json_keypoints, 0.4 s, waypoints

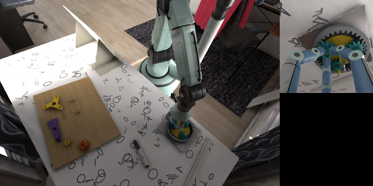R 274 271 58, 3 1 -100, -34 94 0, 13, tips 0 -13 145, 13 8 146, -13 8 146. Base. Camera 686 252 753, -54 -26 -80, -54 84 9
{"arm": {"points": [270.7, 269.5, 178.2, 279.7, 255.7, 58.2, 268.6, 286.7, 58.3], "thumb": [0.0, -12.9, 145.2], "index": [12.5, 7.9, 145.6], "middle": [-13.4, 8.4, 145.8]}, "base": [0.0, 0.0, 0.000]}

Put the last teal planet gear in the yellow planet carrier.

{"arm": {"points": [271.0, 269.5, 175.1, 277.9, 261.9, 55.1, 271.2, 280.7, 55.2], "thumb": [-1.0, 0.2, 139.2], "index": [-4.4, -0.3, 136.5], "middle": [7.4, -3.0, 132.8]}, "base": [-0.1, 0.0, 0.000]}
